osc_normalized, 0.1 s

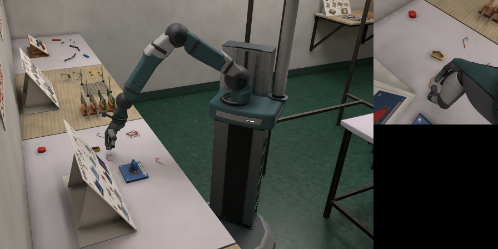R 443 -440 47, 55 25 -79, -42 -74 -53, 3, tips 18 34 107, 18 60 107, 6 43 74. Base. Camera 1541 435 916, -80 -37 -47, -42 91 2

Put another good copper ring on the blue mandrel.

[-0.006, -0.019, -0.009, -0.077, 0.019, 0.155, 0.95, 0.000, 0.000, 0.000, 0.000, 0.000, 0.000, 0.000, 0.000, 0.000, 0.000, 0.000, 0.000]
